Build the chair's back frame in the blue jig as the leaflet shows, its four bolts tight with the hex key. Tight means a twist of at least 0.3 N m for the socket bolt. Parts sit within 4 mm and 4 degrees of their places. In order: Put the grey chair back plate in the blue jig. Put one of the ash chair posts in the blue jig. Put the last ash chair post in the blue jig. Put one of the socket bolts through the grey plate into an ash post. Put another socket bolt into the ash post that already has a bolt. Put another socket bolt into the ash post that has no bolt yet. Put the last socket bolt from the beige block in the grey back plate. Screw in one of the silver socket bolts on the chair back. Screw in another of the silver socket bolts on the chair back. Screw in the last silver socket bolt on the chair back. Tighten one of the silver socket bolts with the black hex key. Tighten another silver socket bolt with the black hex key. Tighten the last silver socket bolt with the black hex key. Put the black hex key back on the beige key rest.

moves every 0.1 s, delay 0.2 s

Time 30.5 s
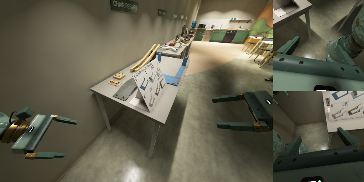C537 R572565302427556540545495589110e636564219 L436590291578560516512511401110e373583217 E496537

hold
R503496500499501499500
R509492500498501498500
R511487503497501499500
R511484506497501500500
R510481508498501501500
R509480509499501503500
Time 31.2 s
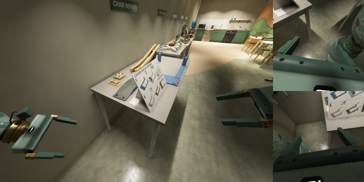C537 R576559303429559539546498589110e637561221 L436591291578560516512511401110e373583217 E496537

R506485507500500504500 L500499499
hold
hold
hold
B500498501
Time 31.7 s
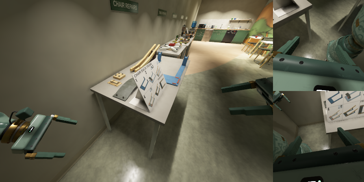C537 R579554306427556539547500588110e638558224 L436590291578560516512511401110e373583217 E496537

B501494504
B503489509
B504483514
B505478518
B507472522
B509466527
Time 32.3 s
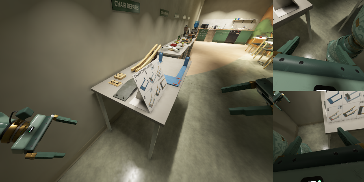C537 R579554306427556539547500588110e640558225 L436590291578560516512511401110e375583216 E496537

B510461532
B511457535
B512452538
B514448542
B515444545
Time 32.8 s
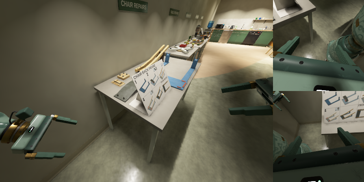C537 R579554306427556539547500588110e641559227 L436590291578560516512511401110e376583216 E496537

B516440547
B516438550
B517436552
B518433553
B519432554
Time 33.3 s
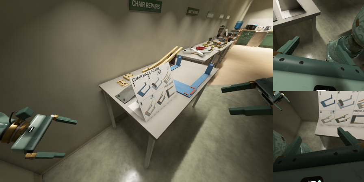C537 R579554306427556539547500588110e638559224 L436590291578560516512511401110e374583217 E496537

B519431555
B519430557
B519430557
B520430556
B519430555
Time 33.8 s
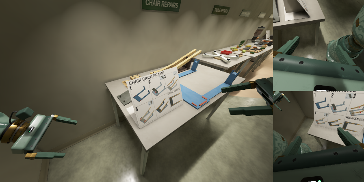C537 R579554306427556539547500588110e641558228 L436590291578560516512511401110e377583215 E496537

B519431555
B518435553
B518436552
B516439549
B515442546
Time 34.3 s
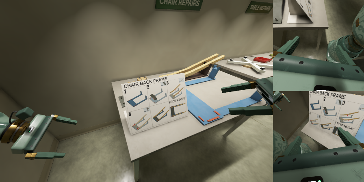C537 R579554306427556539547500588110e638558224 L436590291578560516512511401110e373583217 E496537

R500499499 B515445544
B514449541
B512454537
B510458533
B509463529
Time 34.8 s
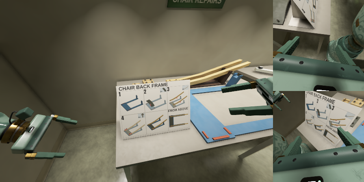C537 R579554306427556538547500588110e640558226 L436590291578560516512511401110e375583215 E496537

B508468526
B507473522
B505479517
B503484512
B502490507
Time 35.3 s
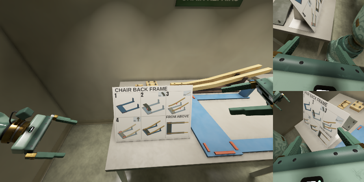C537 R579554306427556539547500588110e639558225 L436590291578560516512511401110e374583216 E496537

hold
hold
hold
hold
hold
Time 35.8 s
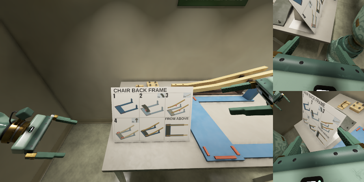C537 R579554306427556539547500588110e638559224 L436590291578560516512511401110e374583217 E496537

hold
hold
hold
B500498504
B500493512
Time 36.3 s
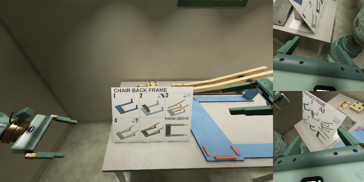C537 R579554306427556539547500588110e638559224 L436590291578560516512511401110e373583217 E496537

B500488522
B500484530
B500480538
B501476546
B501471555
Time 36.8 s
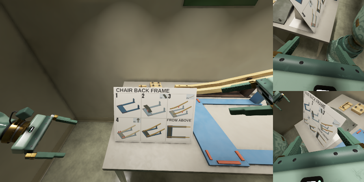C537 R579554306427556539547500588110e639559226 L436590291578560516512511401110e374583215 E496537

B502468561
B502465566
B502462572
B502459577
B502458580
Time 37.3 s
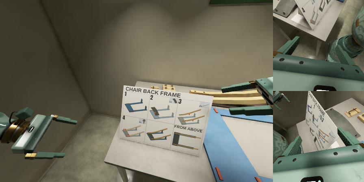C537 R579554306427556539547500588110e638558224 L436590291578560516512511401110e374583217 E496537

B503456583
B503456583
B503456584
B503456584
B502457582
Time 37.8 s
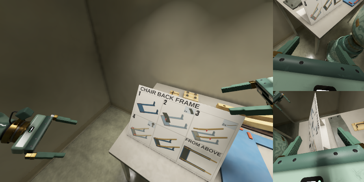C537 R579554306427556539547500589110e638558224 L436590291578560516512511401110e373583217 E496537

B502458580
B502459576
B502461573
B502464567
B502467562
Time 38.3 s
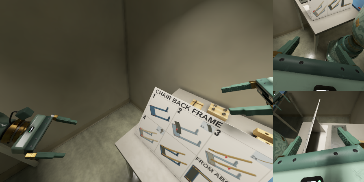C537 R579554306427556539547500589110e639558228 L436590291578560516512511401110e375583213 E496537

B501471555
B501475547
B501479540
B500484531
B500488523
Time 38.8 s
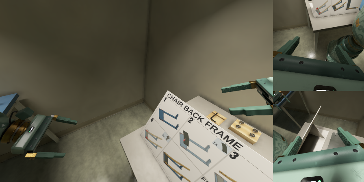C537 R579554306427556539547500589110e639558226 L436590291578560516512511401110e374583215 E496537

B500493513
hold
hold
hold
hold
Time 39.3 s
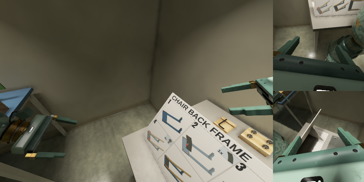C537 R579554306427556539547500588110e638558224 L436590291578560516512511401110e373583217 E496537

hold
E488503
E462509
E428517
E400524
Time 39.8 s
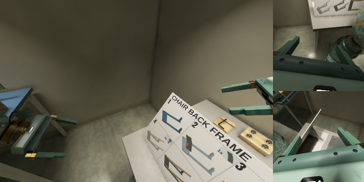C537 R577554307426556537545500589110e638558227 L435590289578560517514511402110e374583214 E495537

E388527
E395525
E421518
hold
hold
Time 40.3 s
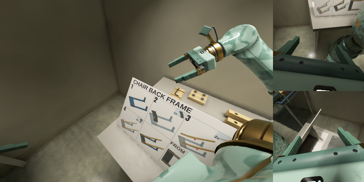C544 R527551335417556496496500600110e620555294 L411587250560560553560511421110e395580155 E466544

hold
hold
hold
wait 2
R502509505493501502500
R504520511484502503500
